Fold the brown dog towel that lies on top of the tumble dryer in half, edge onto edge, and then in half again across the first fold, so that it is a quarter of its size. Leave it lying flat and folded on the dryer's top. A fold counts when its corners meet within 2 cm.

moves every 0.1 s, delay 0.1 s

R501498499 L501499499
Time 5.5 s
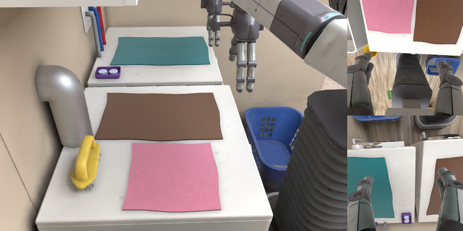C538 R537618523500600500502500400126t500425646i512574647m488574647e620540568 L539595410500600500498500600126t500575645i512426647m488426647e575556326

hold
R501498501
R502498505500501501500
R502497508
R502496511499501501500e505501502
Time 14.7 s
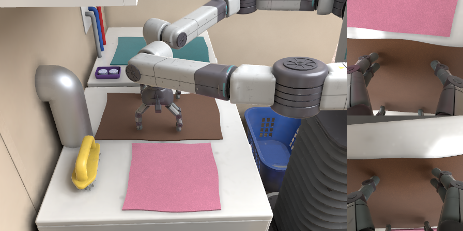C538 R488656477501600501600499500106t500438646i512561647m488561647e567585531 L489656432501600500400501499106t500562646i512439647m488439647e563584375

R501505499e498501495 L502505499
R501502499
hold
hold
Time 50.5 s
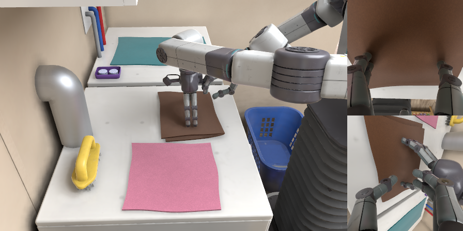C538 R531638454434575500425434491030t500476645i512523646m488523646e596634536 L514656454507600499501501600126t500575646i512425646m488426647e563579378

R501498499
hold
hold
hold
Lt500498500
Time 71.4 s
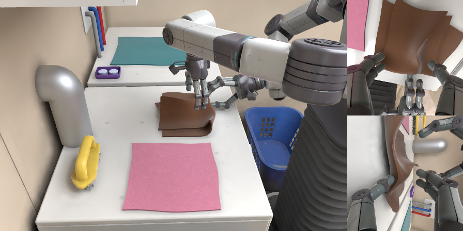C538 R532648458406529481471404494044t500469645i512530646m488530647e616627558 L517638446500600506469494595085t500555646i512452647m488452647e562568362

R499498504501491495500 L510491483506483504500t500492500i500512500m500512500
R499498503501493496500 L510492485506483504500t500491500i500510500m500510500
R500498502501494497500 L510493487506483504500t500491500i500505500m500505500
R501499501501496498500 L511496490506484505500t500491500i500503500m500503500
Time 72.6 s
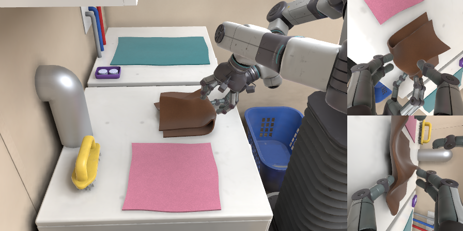C538 R531648460413537468465407487044t500469645i512530646m488530647e618617566 L531638437463591519420459543047t500533645i512469646m488469646e569558337

L514509500504484509500
L512510500504484509500
L509510500503484510500
L506513500502484511500
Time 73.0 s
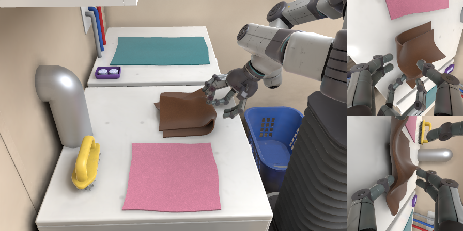C538 R531648460413537468465407487044t500469645i512530646m488530647e618617566 L536642437448584514419446521048t500533645i512468646m488468646e568556341

L503516501502485511500
L501517501501487510500e492508529
L501517501501489510500
L501512501500493508500
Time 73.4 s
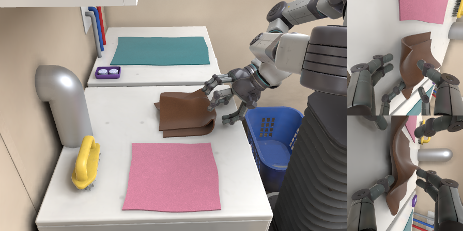C538 R531648460413537468465407487044t500469645i512530646m488530647e618617566 L536649437433575503426433503048t500533645i512468646m488468646e565559352

L501506500
L501500499500499502500
hold
L501499499500500500500
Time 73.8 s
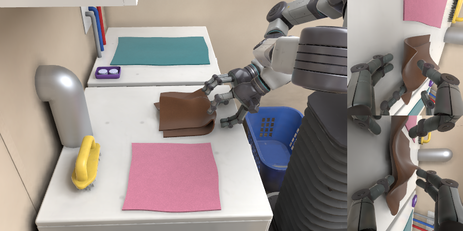C538 R531648460413537468465407487044t500469645i512530646m488530647e618617566 L536652438429570500430429500048t500533645i512468646m488468646e564561358

L498499500500500499500t500495500i500505500m500505500
L494500501500500498500
L490501502500500497500t500495500m500505500
L488501502500500495500t500495500i500505500m500505500
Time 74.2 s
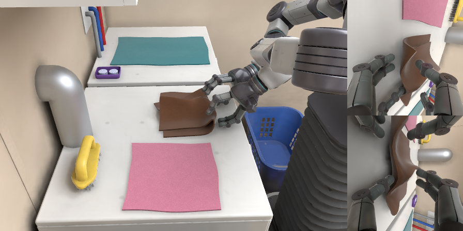C538 R531648460413537468465407487044t500469645i512530646m488530647e618617566 L534652438430572500428430500040t500529645i512472646m488472646e564562358

L488500502500500494500t500495500m500505500
L491500501500500495500t500495500i500504500m500505500
L495500501501500496500t500495500i500504500m500505500
L498500500501500497500t500495500i500504500m500505500
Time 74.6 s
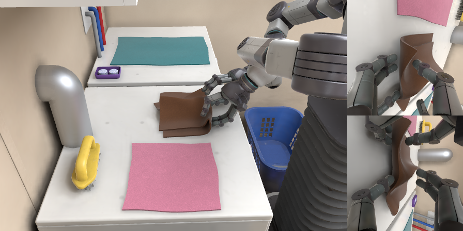C538 R531648460413537468465407487044t500469645i512530646m488530647e618617566 L529653439436577500423436500029t500523645i512477646m488478646e564563357

L501500499500500498500t500495500i500504500m500505500
L503501499t500495500i500504500m500505500
R499500499501500498500 L504501499t500495500i500504500m500505500
R498502500502500496500 L504501499t500495500i500504500m500505500
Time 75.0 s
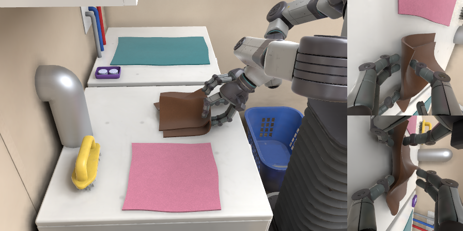C538 R531648460413538468465407487044t500469645i512530646m488530647e618617566 L529654439438579500421438500017t500517645i512482646m488483646e563564356

R496502501503500493500 L504501499t500495500i500504500m500505500
R494504502504500491500e488493499 Lt500495500i500504500m500505500
R493503503504501490500e486494498 L503500499t500495500i500504500m500505500
R494503504503503491500e488497497 Lt500495500i500504500m500505500
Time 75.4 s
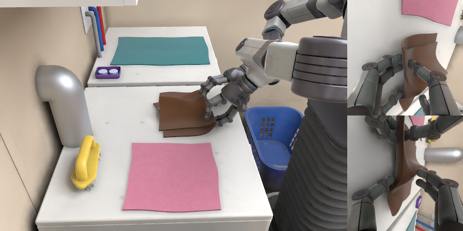C538 R529650462418548470455413483044t500469645i512530646m488530647e615615565 L530655439438579500421438500007t500511646i512486646m488489647e563564356

R495503506503505491500 L502498499t500494500i500505500m500506500
R494502510503508491500 L501496498t500499499i500506499m500507499
R495501513503509492500t500499501 L500496496i500507499m500508499
R496500515502511493500 L500496495500500501500i500507499m500509498
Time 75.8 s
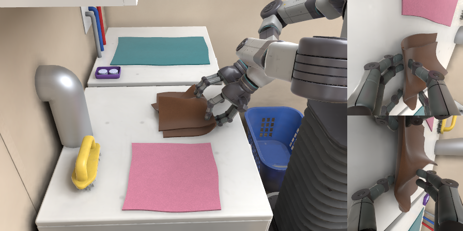C538 R526652466423560479442420485044t500469645i512530646m488530647e611614564 L531654439438579500421438500006t500512647i512487647m488491648e563564356

R498499516502512494500 L500496495500500502500i500507499m500508498
R499499517501512496500t500501500 L499496495500500503500i500507499
R500498517500510498500 L499496496t500496499i500508499m500503499
R500498516500509499500 L500497497i500508499
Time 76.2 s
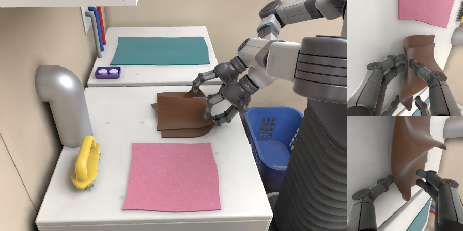C538 R525653474426567494434425495044t500469646i512530646m488530647e610614564 L530653437436577500423436500005t500515647i512492648m488494648e564563354

R500498513501507499500 L500497498t500495498i500504498m500505498
R500499510501504499500 Lt500490497i500506497m500508497
R500498506500502498500 Lt500487495i500509496m500511496
R501498503500501498500 Lt500486494i500510495m500512495
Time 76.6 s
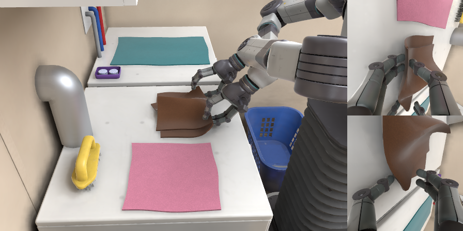C538 R525653479427568499432427499044t500469646i512530646m488530647e610613564 L530653437436577500423436500005t500515647i512493648m488494648e564563354

R501498502
R501498500500500499500
hold
hold
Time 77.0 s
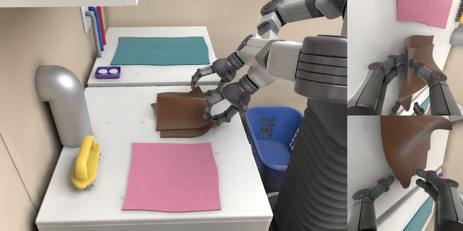C538 R525653480428569500431428500044t500469646i512530646m488530647e610613565 L530653437436577500423436500004t500515647i512493648m488494648e564563354

hold
R500500497500500502500t500506500i500495501m500494500
R498501494500500504500
R497502493500500505500t500506500i500495500m500494500
R496502493500500505500t500506500i500494500m500494500e496504495
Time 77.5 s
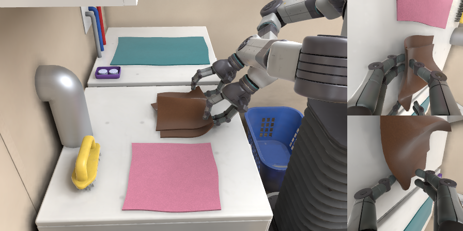C538 R524653479426568500432426500036t500473646i512527647m488526647e610614564 L530653437436577500423436500004t500515647i512493648m488494648e564563354

R497501495500500504500t500506500i500494500m500494500
R499500497501500503500t500506500i500494500m500494500
R501501498500500502500t500506500i500494500m500494500
R502500499500500502500t500506500i500494500m500494500
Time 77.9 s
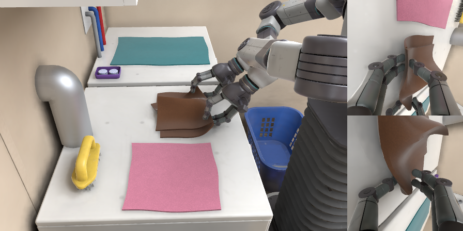C538 R522654477423563500437423500023t500480646i512520647m488519647e609615562 L530653437436577500423436500004t500515647i512493648m488494648e564563354

R502500499t500506500i500494500m500494500
R502500499500500501500t500506500i500494500m500494500
R502500499t500506499i500494499m500493499
R502500499t500506499i500494499m500493499
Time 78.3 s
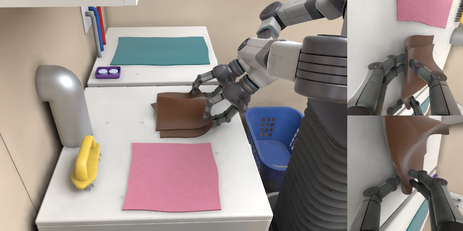C538 R523655477421562500438421500010t500487646i512514647m488514648e610616562 L530653437436577500423436500004t500515647i512493648m488494648e564563354

R502499499500500499500t500506499i500494499m500492499
R502499499500500498500t500504500i500495500m500498499
R501498500500500498500t500501499i500494500
R501497500500500498500i500493499
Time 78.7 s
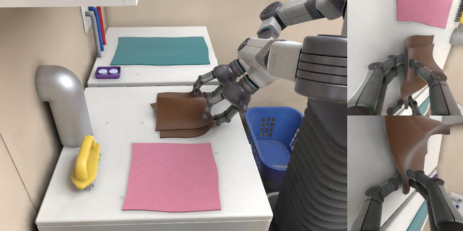C538 R523655477422563500437422500005t500489647i512509647m488512648e610616562 L530653437436577500423436500004t500515647i512493648m488494648e564563354

Ri500492499
Rt500505498i500497499m500497499
Rt500509497i500495497m500494498
Rt500513495i500493496m500492497
Rt500513495i500492496m500491497
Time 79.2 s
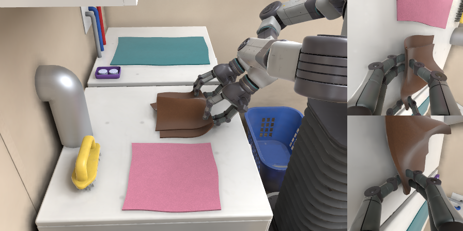C538 R523655477423564500436423500004t500488647i512507647m488511647e610615563 L530653437436577500423436500004t500515647i512493648m488494648e564563354

Rm500492497
R500497499 L501497499
R499487500500500498500 L499489498e501494497
R499476500500500496500 L496479497500500499500e503488494
R497469500501500494500 L492473497500500497500e504488490
R492464500501500494500 L488468497500500497500e505487489
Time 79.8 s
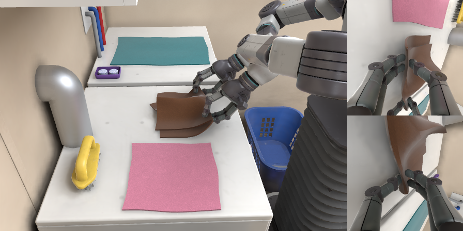C538 R523650477425566499434425500004t500488647i512507647m488511647e608614563 L529649436436577500423436500004t500515647i512493648m488494648e564560353

R487463500500500493500 L483467496501500496500e505489489
R483460501500500493500e479485493 L478464496501500496500e505489490
R480462501501500492500e476485490 L474466496500500495500
R476463501501500492500 L471466496500500496500
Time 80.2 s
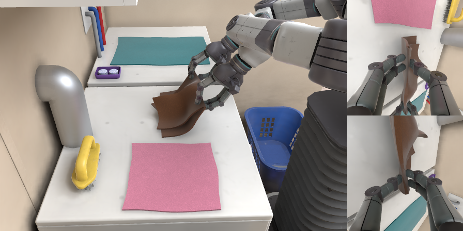C538 R517635478432574500426432500004t500488647i512507647m488510647e601609561 L521635435441581500419441500004t500515647i512492648m488494648e567555348

R473469500500500492500 L469471496500500496500
R470472499500500493500 L466473496500500496500
R466474499500500494500 L463476496500500496500
R463477499500500494500 L462479496500500496500
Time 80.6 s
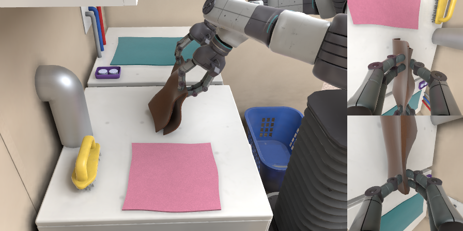C538 R506622478441581500419441500004t500488647i512507647m488510647e590603555 L507622435447585500415447500004t500515647i512492648m488494648e567553347

R464481500500500495500 L464483496500500496500
R466484500500501496500e478488479 L466485496500500497500
R470488500501501497500e481488480 L470488496500500498500
R473490500501500498500 L474490497
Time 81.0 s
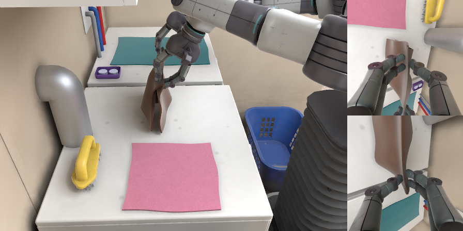C538 R490614478448586499414448500004t500488647i512507647m488510646e579599546 L491615434452588500412452500004t500514647i512492648m488494648e566555352

R478492500500500498500 L478492497500499499500
R482494501 L483494497
R490496501 L490496498
hold
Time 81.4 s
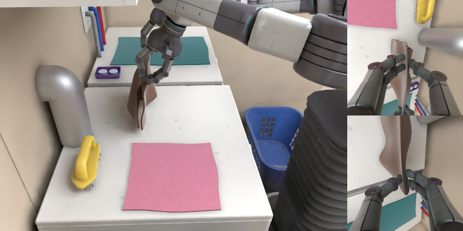C538 R479611478452588499412452500004t500488647i512507647m488510646e574595539 L481612433455589500411455500004t500514647i512492648m488494648e565557358

R501499501
hold
R501500501501500500500 L502500498499500500500
hold
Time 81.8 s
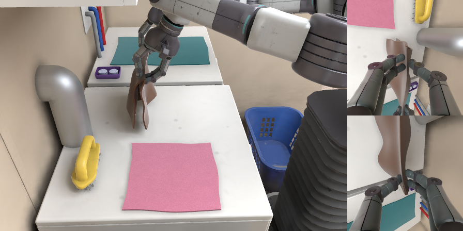C538 R478611478451587499413451500004t500488647i512507647m488510646e573595539 L480611433454589500411454499004t500514647i512492648m488494648e565557358

R501499501
hold
hold
hold
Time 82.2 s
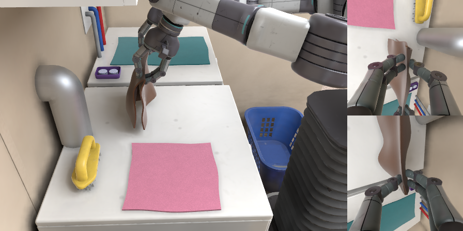C538 R478611478452588499412452499004t500488647i512507647m488510646e573595538 L480612433455589500411455500004t500514647i512492648m488494648e565557359

hold
hold
hold
hold
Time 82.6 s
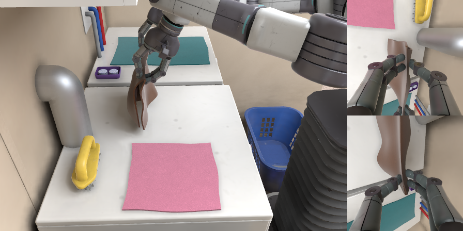C538 R478611478452588499412452499004t500488647i512507647m488510646e573595538 L480611433455589500411455500004t500514647i512492648m488494648e565557359

hold
hold
hold
hold
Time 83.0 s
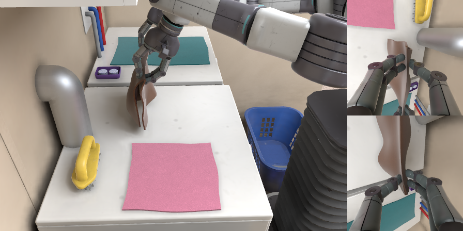C538 R478611478452588499412452499004t500488647i512507647m488510646e573595538 L480611433455589500411455500004t500514647i512492648m488494648e565557359

hold
hold
hold
hold
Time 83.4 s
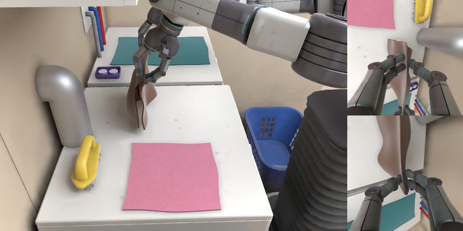C538 R478611478452588499412452499004t500488647i512507647m488510646e573595538 L480611433455589500411455500004t500514647i512492648m488494648e565557359

hold
hold
hold
hold
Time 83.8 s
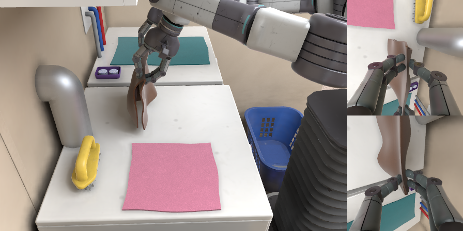C538 R478611478452588499412452499004t500488647i512507647m488510646e573595538 L480611433455589500411455500004t500514647i512492648m488494648e565557359

hold
hold
R511505501500501502500 L511505499500500502500
R521511500500501504500 L521511500500500504500
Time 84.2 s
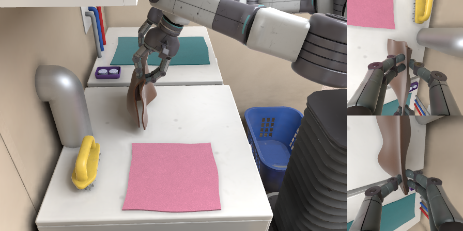C538 R479611478451587499413451500004t500488647i512507647m488510646e573595538 L480612433454589500411454500004t500514647i512492648m488494648e565557359

R528516500501500506500 L528515500500500505500
R531518500501500506500 L532517501500500506500
R534521500500500506500 L534521501499499506500e503497489
R535522500500500506500 L535522501499499505500e502497494
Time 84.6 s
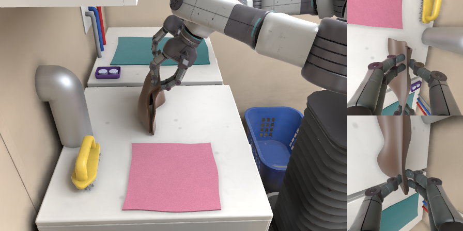C538 R490618478445583500417445500004t500488647i512507647m488510646e580601546 L492619434447585501415447500004t500514647i512492648m488494648e566556351

R535524500500500505500 L535524501500500505500e502498493
R534525500500500505500e523509518 L534525501500500505500
R535526500500500505500 L534526500500500505500
R535526501500500504500 L535526500500500504500
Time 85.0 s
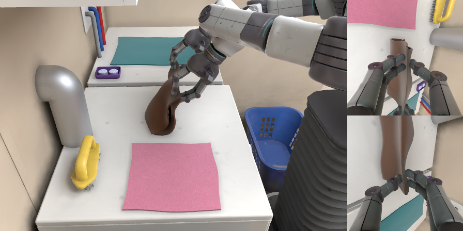C538 R505629478438578500422438500004t500488647i512507647m488510647e591606555 L506630434441580500420441500004t500515647i512492648m488494648e567554348

R534527501500500504500 L534526500499500504500
R533525500500500504500 L533526500499500504500
R532524500500500504500 L532524500500500504500
R531523500500500503500 L531524500500500503500
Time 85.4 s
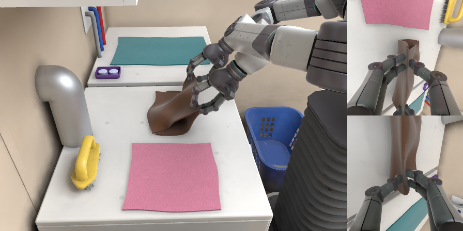C538 R519641478433574499426433500004t500488647i512507647m488510647e602609561 L520642435436576500424436500004t500515647i512492648m488495648e566556349

R527520500500500503500 L528520500500500503500
R523517500e512502506 L524517500
R520514500501500502500e509501505 L520514500500500502500e497506510
R515510500 L515511499
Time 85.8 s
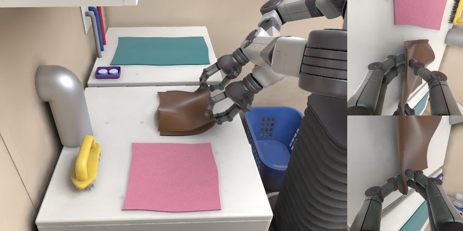C538 R530650478430572500428430500004t500488647i512508648m488510647e610612565 L531651435433574500426433500004t500515647i512492647m488495648e565560353

R509506499500500501500 L509506499
L504501499
hold
R501498500
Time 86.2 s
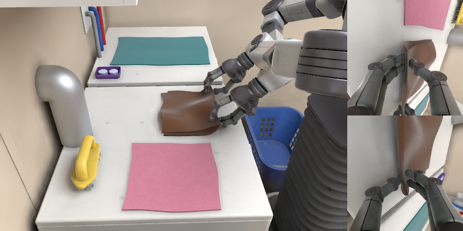C538 R533652478429571500429429500004t500488647i512508648m488510647e612612566 L534653435432573500427432500004t500515647i512493647m488495648e564561355

hold
hold
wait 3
R501499499t500511495 Lt500488496i500509497m500509496
R500499498t500505497i500497498m500499499 L502498499t500506503i500490504m500489503
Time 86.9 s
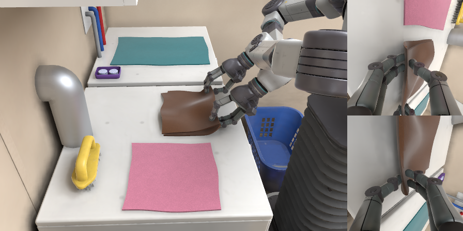C538 R533652479429571500429429500004t500488647i512508648m488510647e612612566 L534653435432573500427432500004t500515647i512492647m488495648e564561355

R500498498t500495499i500507499m500507500 L504496499t500539505i500456505m500461506
R500497499t500490499i500514499m500511500 L505494499t500557499i500443501m500444502
R500497499t500489499i500514499m500512500 L507492498i500454497m500452498
R499497498t500493500i500509500m500507500 L511492497t500527493i500464493m500463492
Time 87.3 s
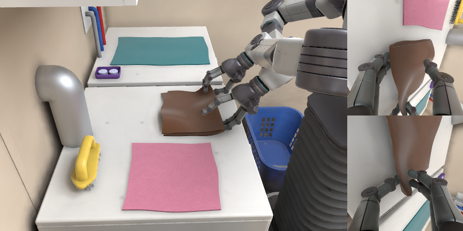C538 R533652478429571500429429500018t500482646i512516646m488517646e612612566 L535651435432573500427432500083t500558651i512458653m488458654e564561355

R499497495 L515492494500500498500t500512496i500463489m500465490
R499497492 L517489491500501496500i500465488m500467489
R500497489 L515483483500506493500i500471488m500473489
R501497486 L512476476499511491500t500500499i500483491m500488494
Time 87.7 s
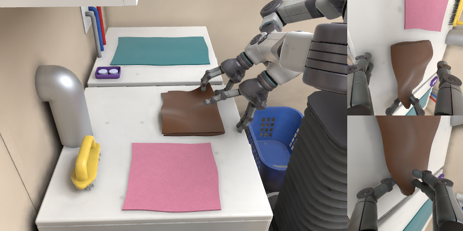C538 R532652476429571500429429500028t500477645i512522646m488522646e610613564 L541646433435576501424435501126t500576645i512420644m488421645e565558351

R501498481 L508474478499514490500t500499500i500505502m500505502e520482452
R501499479e485512483 L503479486499515490500t500499500i500513506m500511505e519488463
R501500478e485511481 L497484493498516490500i500513506e515495472
R501498478 L491485498497516490500m500506502
